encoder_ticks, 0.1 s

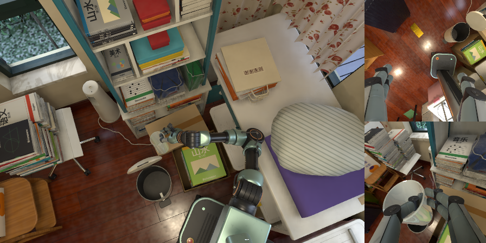R joints 2 58 126 -139 70 -41, 542 -368 897, 71 2 -70, -19 -96 -22, 0, tips 0 -8 145, 12 5 145, -12 8 146. L joints 19 146 126 -33 79 -70, 314 326 1125, 0 0 -100, 0 -100 0, 126, tips 0 75 145, 12 -74 147, -12 -74 147. Torso joints 588. Camera 302 -88 2309, 12 -26 -96, -91 -41 0
2068,2706,3486,469,2848,1580,0,0,-8,145,12,5,145,-12,8,146,2266,3706,3485,1674,2943,1250,126,0,75,145,12,-74,147,-12,-74,147,588

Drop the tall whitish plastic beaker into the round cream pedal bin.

2068,2538,3470,425,2864,1416,0,0,8,136,12,-6,140,-12,-6,140,2266,3705,3485,1673,2943,1251,126,0,75,145,12,-74,147,-12,-74,147,588
